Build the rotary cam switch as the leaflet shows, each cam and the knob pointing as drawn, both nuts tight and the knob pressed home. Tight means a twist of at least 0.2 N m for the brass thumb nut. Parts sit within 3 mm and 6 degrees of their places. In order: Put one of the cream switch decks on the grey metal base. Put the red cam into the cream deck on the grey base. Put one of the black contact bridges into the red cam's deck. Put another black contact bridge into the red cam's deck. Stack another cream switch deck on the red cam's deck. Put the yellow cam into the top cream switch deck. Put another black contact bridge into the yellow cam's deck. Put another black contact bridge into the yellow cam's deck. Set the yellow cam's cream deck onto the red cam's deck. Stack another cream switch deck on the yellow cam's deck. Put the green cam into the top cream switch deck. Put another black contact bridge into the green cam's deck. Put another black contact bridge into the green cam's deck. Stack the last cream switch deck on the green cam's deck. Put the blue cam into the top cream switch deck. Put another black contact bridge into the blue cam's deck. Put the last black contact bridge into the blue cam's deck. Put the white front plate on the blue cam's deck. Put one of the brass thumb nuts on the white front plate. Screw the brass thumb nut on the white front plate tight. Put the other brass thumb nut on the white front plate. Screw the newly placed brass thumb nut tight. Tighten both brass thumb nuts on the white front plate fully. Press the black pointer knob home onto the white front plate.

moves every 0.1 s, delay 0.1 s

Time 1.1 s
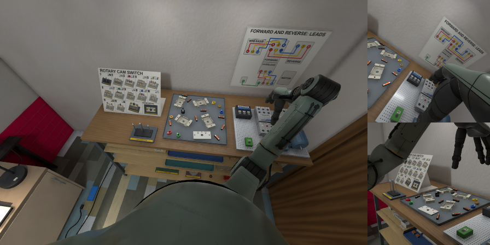C552 R598630370499600500521500598115t519487648i527625649m505626650r484626645e552631296

hold
B504500500
B513500500
B526500500
B537500500
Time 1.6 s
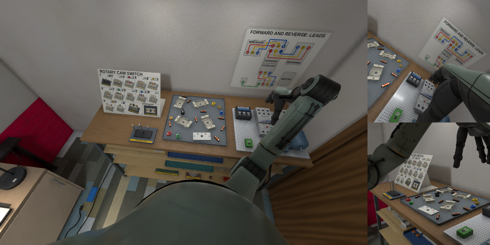C552 R599629370499600501521500598115t519487648i527625649m505626650r484626645e552632296

B546500500
B551500500
B552500500
B551500499
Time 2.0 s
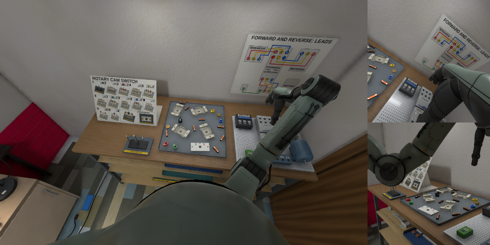C552 R598630370499600500521500598115t519487648i527625649m505626650r484626645e551631293

B546500499
B537500500
B526500500
B514500500
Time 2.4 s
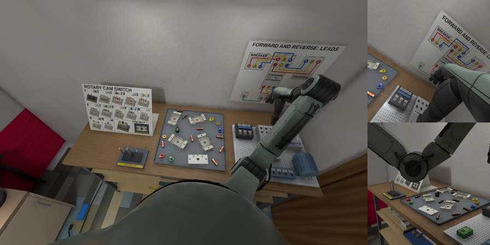C553 R598630369499600499521501598115t519487648i527625649m505626650r484626645e551631293

hold
hold
hold
hold
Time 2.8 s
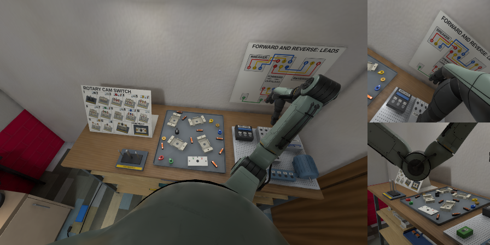C552 R598629370499600500521500598115t519487648i527625649m505626650r484626645e552631297

hold
hold
hold
hold
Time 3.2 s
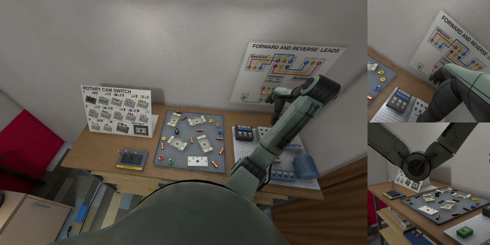C552 R598630370499600500521500598115t519487648i527625649m505626650r484626645e552631296

hold
hold
R500498500
R500490500e500491500
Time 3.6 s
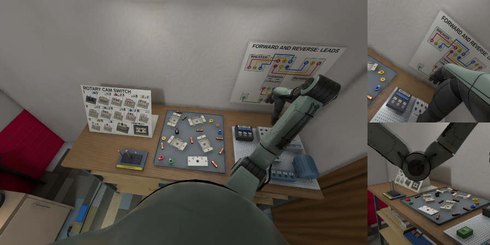C552 R598630370499600500521500598115t519487648i527625649m505626650r484626645e552631296

R500481500e500482500
R500476500e501477501
R499476500e501478501
R500477500e501479501
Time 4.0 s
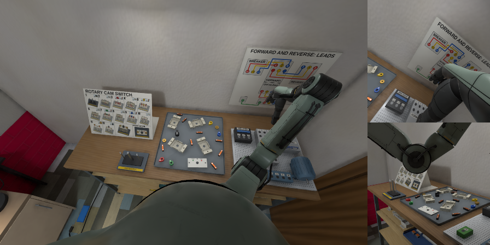C552 R598628370499600500521500598115t519487648i527625649m505626650r484626645e552632296

R500480500e500481500
R500483500e499482499
R500489500e497485497
hold
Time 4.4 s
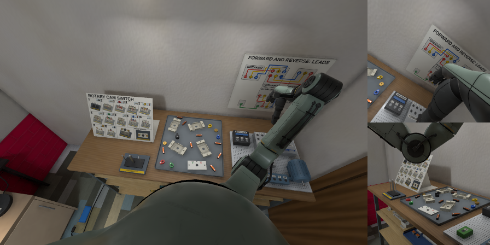C552 R598629370499600500521500598115t519487648i527625649m505626650r484626645e552632296

hold
hold
R500499500
hold
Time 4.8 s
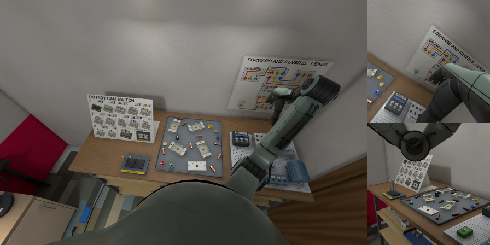C552 R598630370499600500521500598115t519487648i527625649m505626650r484626645e552632296

hold
Ri501500500r500494501
Ri502500500m501500500r500468498
Ri503500500m502500500r501430472
Rm503500500r503431442
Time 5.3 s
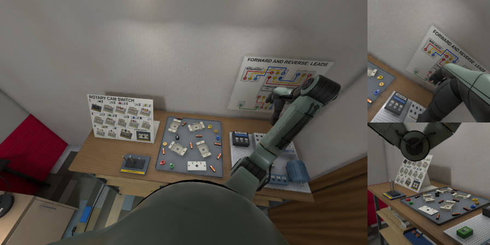C552 R598630370499600500521500598115t519487648i529625649m506626650r483605646e552631296

Rr506461442
Rr503490465
Rr500498489
Rr500500494
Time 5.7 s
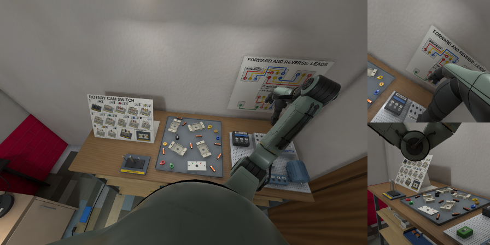C552 R598630370499600500521500598115t519487647i530625649m508626650r487549586e552631296

R498500500
R495503499
R489506497500501500500t500501500m500499500
R483510495
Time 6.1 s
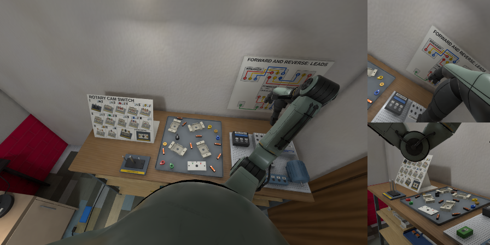C552 R597630370499600500521500598115t519487647i530625649m508626650r487549580e551632296

R477513494500501500500t500502501i500498501m500498500
R470517493500502500500t500501500i500499500
R466519492500503500500t500502501i500498501m500498500
R464521492
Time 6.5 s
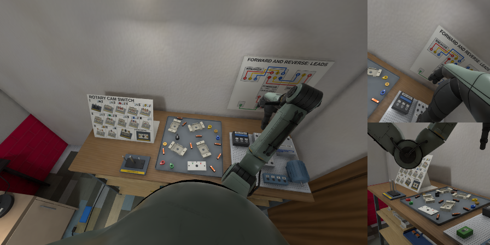C552 R585637367499600500524500597115t519488648i530623650m508624650r487549580e540642291

R463522492499502500500t500501500i500499500m500499500
R463522491499503501500t500504501i500497501m500498500r500500499
R463522491500503501500t500499500i501500500m500499500r500499500
R464523491500502500500t500500501i500499500
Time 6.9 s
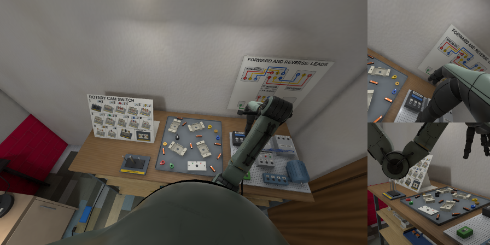C552 R569647363499600500528500596112t520491649i530622650m508622650r487549579e527652283

R464523491499502500500t500507502i500496501m500496501r500500499
R462522490499502501500t500501500i500499500m500498500r499500500
R461522491500502501500t500501500
R462522491500503500500t500507501i500497500m500496500r500500499
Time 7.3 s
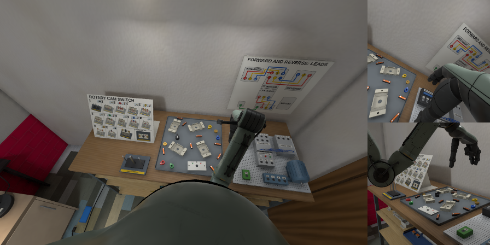C552 R555656359499600500531500595105t520495650i531619651m508619650r487548579e517657276

R463521491500503500500t500500499i500500499m500498500r501500500
R465521491500502501500t499500500i500501500m500499500
R469519493500502501500t500505501i500498501m500496500r500500499
R474516494t500499500i500498500m500499500r500500501
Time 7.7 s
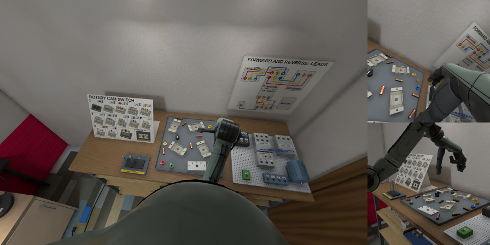C552 R539665355499600500535500594104t520496649i531619650m508617650r487548579e506662264

R480512495500501500500t500505500i500497500m500497500r499500500
R486509497t500511501i500495501m500495500r500501497
R491505498t500520501i500492501m500491500r500500496
Rt500494499i500501499m500503500r500500501
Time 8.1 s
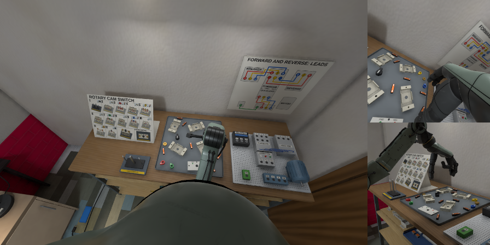C552 R529671353499600500537500593090t520504650i531614651m508612650r487549577e501664256

R500501500
hold
hold
R496502501500501500500i500499500m500499500
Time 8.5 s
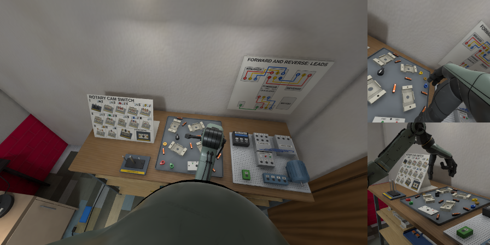C552 R528672353499600500537500593100t519497649i531616650m508616650r486548579e501664255

R491504503t500504501i500497501m500497500r500500499
R485507504500501500500t500500499i500499500m500499500r500500501
R480510506500502500500t500501500i500499500r500500501
R474514508500503500500t500508501i500495500m500496500r500500498
